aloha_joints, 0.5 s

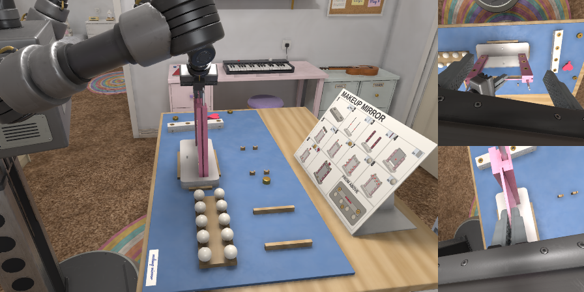R joints 113 29 -106 111 -42 10 -74, 519 -40 1070, 16 56 -81, 96 -27 0, 4. L joints 149 2 -109 94 -70 60 151, 400 24 1255, -3 1 -100, 51 86 -1, 110. Torso joints 713. Base. Camera 225 -925 1386, 34 81 -48, 92 -38 0
[2.597, 0.037, -1.900, 1.639, -1.214, 1.042, 2.642, 1.00, 1.979, 0.506, -1.858, 1.940, -0.732, 0.183, -1.293, 0.03, 0.713, 0.000, 0.000, 0.000]

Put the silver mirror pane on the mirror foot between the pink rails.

[2.597, 0.035, -1.901, 1.638, -1.214, 1.042, 2.641, 1.00, 1.967, 0.507, -1.862, 1.937, -0.729, 0.177, -1.302, 0.00, 0.713, 0.000, 0.000, 0.000]
